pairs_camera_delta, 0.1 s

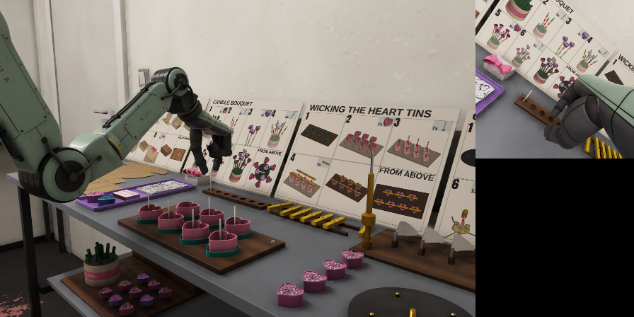R -75 21 1114, 5 97 22, 72 -19 67, 9, tips 19 36 148, 21 77 150, 8 53 89, -13 49 80. Base. Camera 329, 0 -98 -19

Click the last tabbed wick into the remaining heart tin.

position x=-2 y=-7 z=+37 rotation rx=+0.4 ry=+0.0 rz=-0.2 grip=+1 thumb thumb_x=+0 thumb_y=+0 thumb_z=+0 index index_x=+0 index_y=+0 index_z=+0 middle middle_x=-1 middle_y=+0 middle_z=-1 ring ring_x=+0 ring_y=+0 ring_z=+0 | base forward=+0 left=+0 turn_left=+0.0
